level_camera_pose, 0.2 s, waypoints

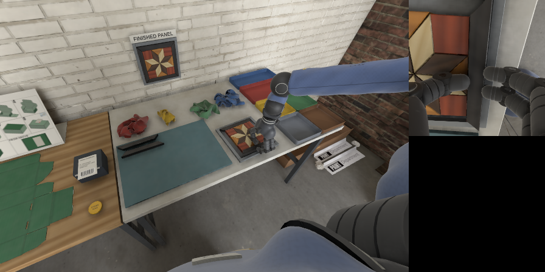R 279 706 559, -3 100 -1, 45 0 -89, 18, tips 0 -22 159, 15 18 160, -15 18 160. Camera 1536, 0 74 67, 100 0 0
R570676390497600499545500411018t500500500i500500500m500500500

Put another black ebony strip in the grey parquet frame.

R570677390500600500545500411003t500510494i500492496m500492496
